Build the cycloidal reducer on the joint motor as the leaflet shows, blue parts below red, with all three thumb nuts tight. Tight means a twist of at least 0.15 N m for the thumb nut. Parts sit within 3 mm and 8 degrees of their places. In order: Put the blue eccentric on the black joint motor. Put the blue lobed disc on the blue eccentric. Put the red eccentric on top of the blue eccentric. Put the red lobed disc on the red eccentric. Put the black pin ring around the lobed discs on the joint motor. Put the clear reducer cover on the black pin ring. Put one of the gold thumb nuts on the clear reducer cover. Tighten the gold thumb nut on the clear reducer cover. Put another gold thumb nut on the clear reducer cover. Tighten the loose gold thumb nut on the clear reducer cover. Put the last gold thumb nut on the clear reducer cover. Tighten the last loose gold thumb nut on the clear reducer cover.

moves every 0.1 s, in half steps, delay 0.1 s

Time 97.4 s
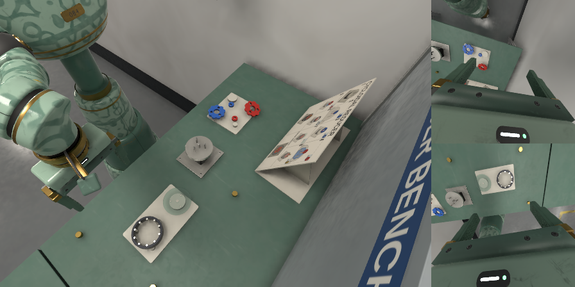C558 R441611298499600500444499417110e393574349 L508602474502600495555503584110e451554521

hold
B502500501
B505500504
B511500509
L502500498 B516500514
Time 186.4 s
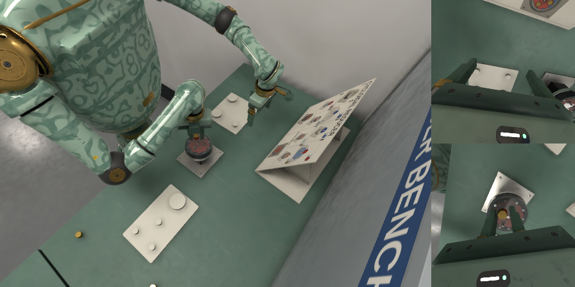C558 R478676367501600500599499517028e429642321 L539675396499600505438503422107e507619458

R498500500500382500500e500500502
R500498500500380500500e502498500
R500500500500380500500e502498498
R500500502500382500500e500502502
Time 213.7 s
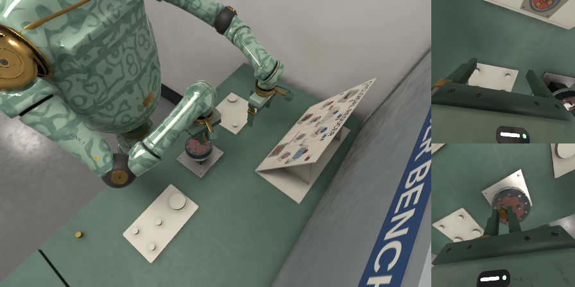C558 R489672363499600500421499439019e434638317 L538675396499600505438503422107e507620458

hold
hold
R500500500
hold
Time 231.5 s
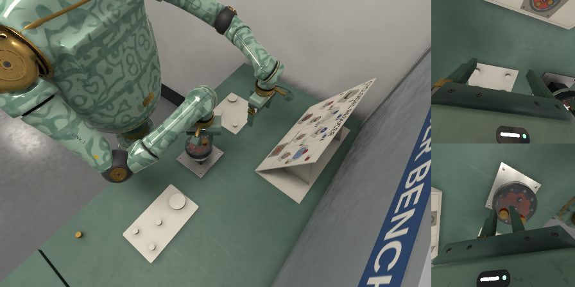C558 R490676362500600500400500490028e431642322 L539675396499600505438503422107e507620458

R500500500500472500500
R500500500
hold
hold
hold
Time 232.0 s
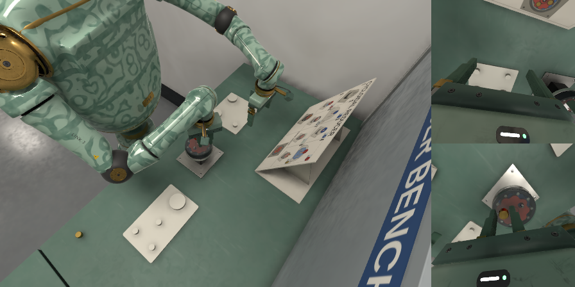C558 R490676362499600500405499469028e431641321 L539675396499600505438503422107e507620458

R500500500500548500484
R500500500500594500500
R500500500500614500500
R502500500500618498500
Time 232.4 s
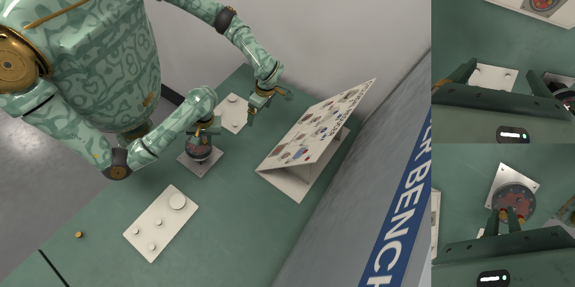C558 R489676361499600500401499511019e430643324 L538675396499600505438503422107e507620458

R502498500500616498500
R502498500500616498500
R502498500500618498490
R502498500500618498500
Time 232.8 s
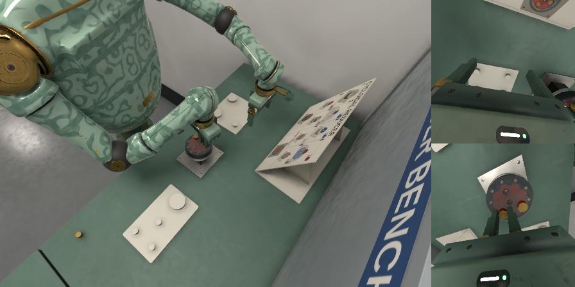C558 R489676360499600501442499582019e426646333 L539675396499600505438503421107e507620458

R502498500500616498500e487510545
R502498502500618498500e492506530
R502500500500618498500e497502514
R502500500500616500500e498500506
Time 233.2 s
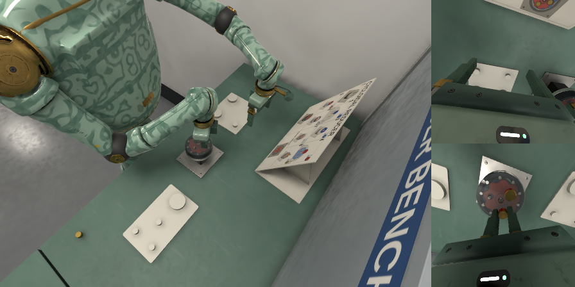C558 R487676359500600501533499594019e424648341 L538675395499600505438503422107e507620458

R500500500500616500500e500500504
R500500500498618500500e500500502
R500500500498616500500e500500500
R500500500500616500500e502500500
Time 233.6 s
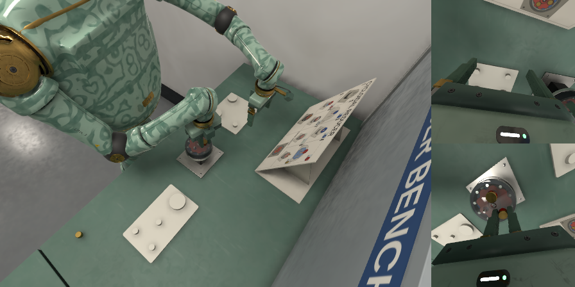C558 R486676360501600500588499547019e424648341 L539675396499600505438503422107e507620458

R500500502500616500500e500500502
R500500502500616500500e500500504
R502500502500616500500e500500506
R502500502500616500500e500502506
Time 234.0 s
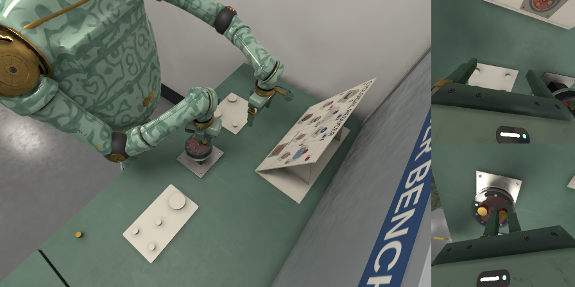C558 R486676361500600499594499465019e424648341 L538675396499600505438503422107e507619458

R502500502500614500500e500500506
R502500502500614500500e498500504
R502500502500616500500e498500504
R502500502500602500514e500500498
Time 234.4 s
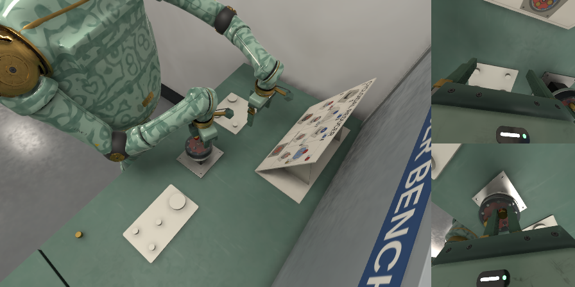C558 R486676363500600499537499407019e423648342 L538675396499600505438503422107e507619458

R502500502500520500509
R502500500500432500500e511494461
R498500500500388500500
R498498498500380500500e513488449
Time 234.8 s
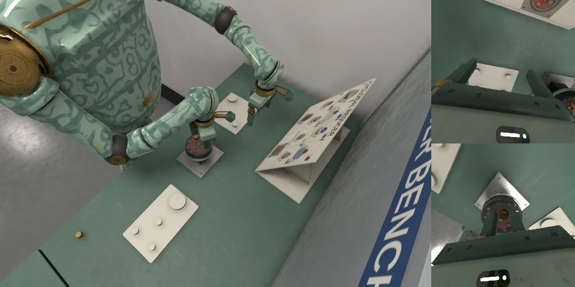C558 R487677363500600499539499408028e425648338 L539675396499600505438503421107e507620458

R498498500502380500500
R500498500502380500500e515482453
R500500500500380500500
R500500500500380500500
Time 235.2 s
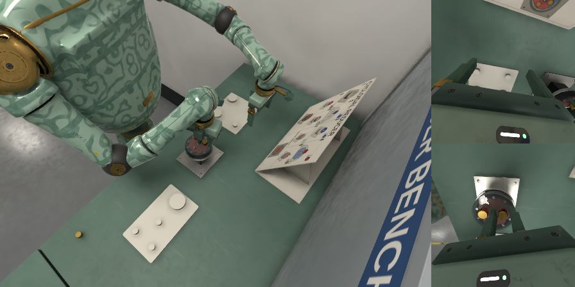C558 R486677361501600499598499482028e429644326 L539675396499600505438503421107e507619458

R498500500500380500500
R498500498502382500500e505494484
R500500498502382500500e500502498
R500500500500380500500e498504504
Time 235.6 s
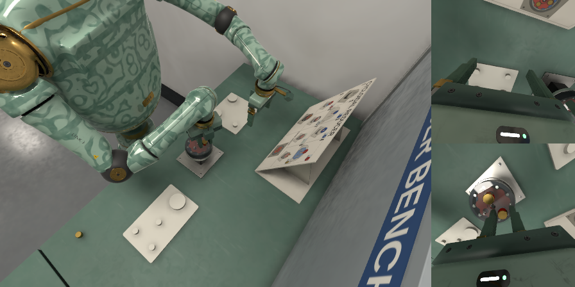C558 R486677359501600500583499555028e430642322 L539675396499600505438503422107e507620458

R500498502500380500500e500500502
R498498502500380500500e498500502
R498500500500380500500e498500500
R498500500500380500500e500500498
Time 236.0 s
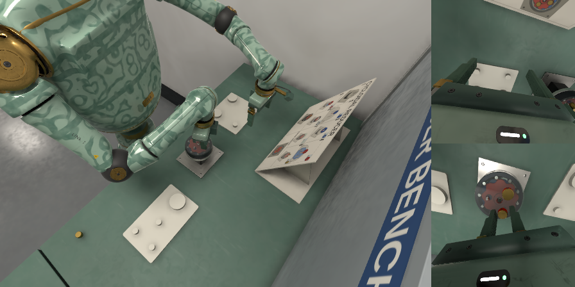C558 R488677359500600501511499599028e430642322 L539675396499600505438503422107e507620458

R500500500500380500500e500500498
R500498500500380500500e500502502
R500498500500380500500e498502502
R498500500500380500500e498500500
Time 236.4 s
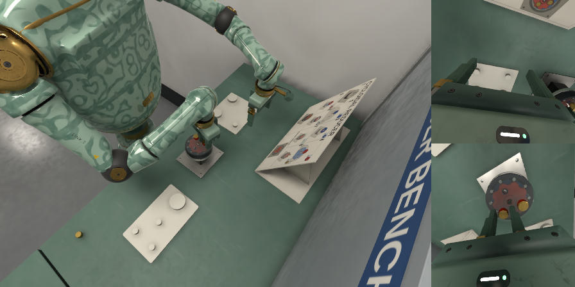C558 R489677360500600500430499572028e430642322 L539675396499600505438503422107e507620458

R498500500500378500500e500498496
R498500500500378500500e500498496
R500498500500380500500e500500502
R500498500500380500500e502498496
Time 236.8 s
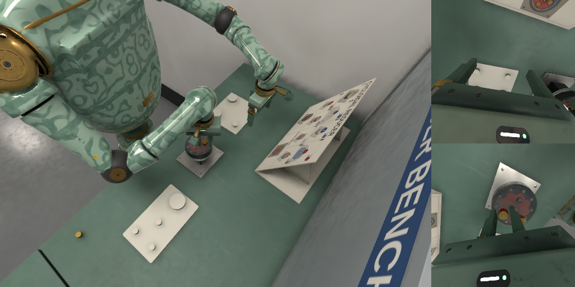C558 R490677362500600500402500481028e430642322 L539675396499600505438503422107e507619458

R500500502500380502500
R500500500500388502500
R500498498500428500500
hold
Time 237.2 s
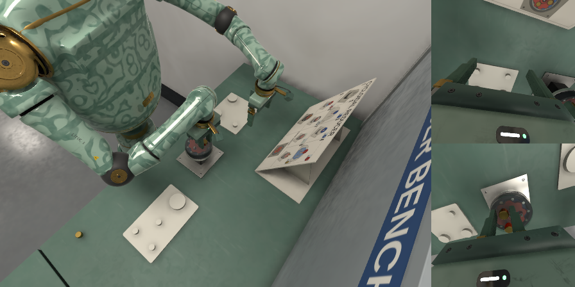C558 R489677363499600499438499422028e432639319 L539675396499600505438503422107e507620458

R498498502502496500500
hold
hold
R500500500500546500472
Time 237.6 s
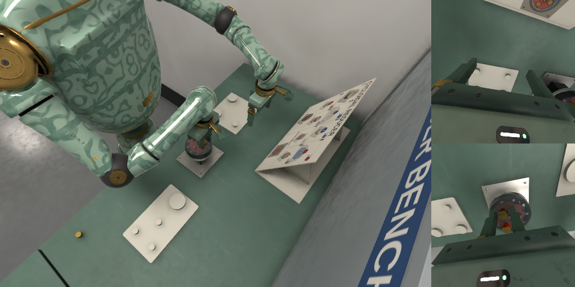C558 R488677363499600500442500419028e433639317 L539675396499600505438503421107e507620458

R500498502500588500500
R498498502500608500500
R500498504500610500500
R500498504500610500500
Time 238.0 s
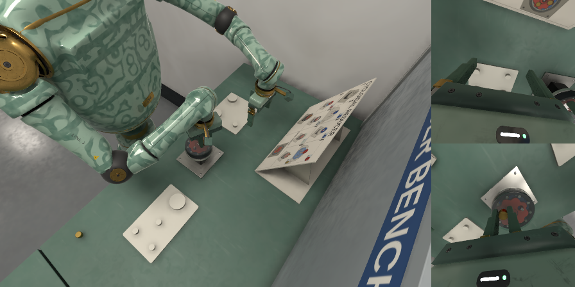C558 R489677362499600500406499466019e430642321 L539675396499600505438503422107e507620458

R500498504500608500500
R502498504500610498500
R502498504500610498500
R502498504500610498500
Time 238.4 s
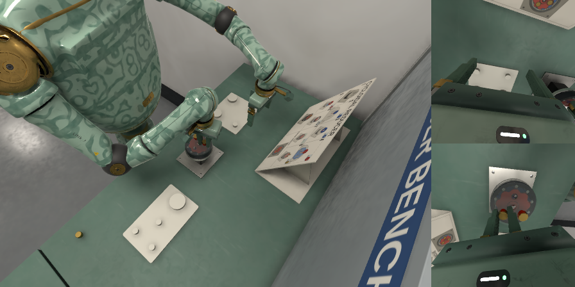C558 R489677360499600500410499544019e427645329 L538675395499600505438503422107e507620458

R502498504500610498500
R502498502500610498500
R504498502500608498500
R504498502500610498500e489506539
